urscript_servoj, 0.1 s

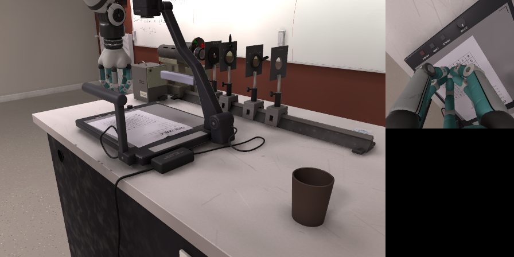R joints 30 45 90 11 41 96, 610 -278 134, 14 6 -99, -68 -72 -14, 11, tips 0 -14 146, 13 -4 145, 8 11 145, -8 11 145, -12 -4 145. Torso joints 871. Camera -420 -603 379, 94 6 -35, 6 -100 -2
servoj([0.5181, 0.7847, 1.5660, 0.1871, 0.7086, 1.6760])
rq_move(237)
set_thumb([0.000, -0.014, 0.146])
set_index([0.013, -0.004, 0.145])
set_middle([0.008, 0.011, 0.145])
set_ring([-0.008, 0.011, 0.145])
set_little([-0.012, -0.004, 0.145])
set_torso([0.871])

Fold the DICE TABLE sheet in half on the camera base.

servoj([0.5199, 0.7891, 1.5621, 0.1825, 0.7140, 1.6783])
rq_move(255)
set_thumb([0.000, -0.005, 0.141])
set_index([0.001, 0.000, 0.138])
set_middle([0.001, 0.001, 0.138])
set_ring([-0.001, 0.001, 0.138])
set_little([0.000, 0.000, 0.138])
